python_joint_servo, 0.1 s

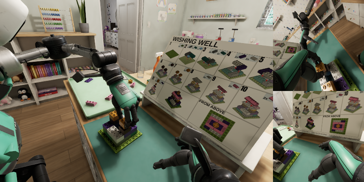R joints 92 108 -85 125 -52 33 -172, 463 -292 64, 0 70 -72, 100 0 0, 96, tips 15 -12 123, 21 106 124, 4 106 125, -13 107 122, -28 104 102. L joints 118 22 -91 108 99 -52 -7, 430 -127 93, 7 -1 -100, 2 100 -1, 26, tips 15 -25 124, 24 -66 126, 6 -67 125, -10 -43 56, -22 -42 51. Torso joints 106. Camera 222 -382 393, 63 62 -48, 72 -70 4
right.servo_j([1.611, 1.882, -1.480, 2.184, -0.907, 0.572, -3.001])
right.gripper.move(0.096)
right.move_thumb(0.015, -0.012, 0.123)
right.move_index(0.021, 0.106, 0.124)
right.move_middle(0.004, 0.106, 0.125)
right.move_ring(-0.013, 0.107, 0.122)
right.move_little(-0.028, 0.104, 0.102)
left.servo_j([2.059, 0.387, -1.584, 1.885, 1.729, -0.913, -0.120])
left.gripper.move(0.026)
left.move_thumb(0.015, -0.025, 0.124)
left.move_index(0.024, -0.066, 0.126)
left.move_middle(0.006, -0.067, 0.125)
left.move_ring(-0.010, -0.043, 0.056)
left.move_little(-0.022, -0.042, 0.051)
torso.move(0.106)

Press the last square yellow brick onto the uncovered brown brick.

right.servo_j([1.615, 1.889, -1.472, 2.190, -0.905, 0.577, -2.996])
left.servo_j([2.082, 0.391, -1.602, 1.895, 1.740, -0.896, -0.116])
left.gripper.move(0.011)
left.move_thumb(0.018, -0.052, 0.115)
left.move_index(0.022, -0.051, 0.121)
left.move_middle(0.006, -0.054, 0.120)
left.move_little(-0.021, -0.042, 0.051)
torso.move(0.103)
